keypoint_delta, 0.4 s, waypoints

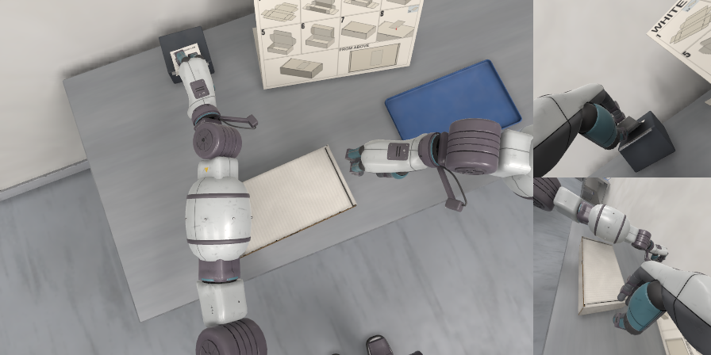R 237 895 181, 0 100 1, -98 0 20, 27, tips 22 34 153, 30 82 154, 6 82 154. L -192 959 456, -35 74 57, 23 66 -72, 0, tips 22 -51 151, 30 -68 154, 6 -67 154. Base. Camera 1079, 0 98 18, 100 0 0

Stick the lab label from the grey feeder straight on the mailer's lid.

R475509504504500499495500500t500499500i500501501m500500501 L508464478500500500501500501t501493498i500506498m500504498 B500500500
